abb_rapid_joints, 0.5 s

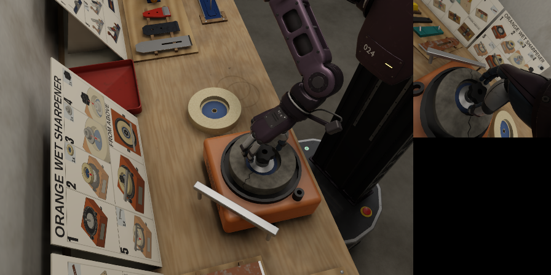R joints 119 8 -120 107 -106 71 -65, 493 40 1004, 0 0 -100, 98 -21 0, 58, tips 13 4 104, 20 75 106, 5 74 105, -8 33 55, -18 33 50. Torso joints 657. Base. Camera 841 323 1676, -32 -47 -82, -84 54 2
MoveAbsJ [118.6,7.9,-119.9,107.1,-106.2,70.6,-65.2], vmax, fine, tool0;
g_MoveTo 58.1;
Set_thumb [12.8,3.8,104.2];
Set_index [20.1,74.6,105.6];
Set_middle [5.0,74.5,105.2];
Set_ring [-8.0,33.3,54.9];
Set_little [-18.1,32.6,50.2];
Set_torso [656.7];
Set_base [0.0,0.0,0.0];

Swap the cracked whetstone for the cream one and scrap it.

MoveAbsJ [118.6,7.9,-119.9,107.3,-106.3,70.6,-65.2], vmax, fine, tool0;
g_MoveTo 46.1;
Set_thumb [12.8,11.0,104.2];
Set_index [20.1,70.6,105.6];
Set_middle [5.0,68.4,105.3];
Set_ring [-8.8,33.6,54.1];
Set_little [-17.9,32.9,49.5];
Set_base [-0.2,0.1,0.0];
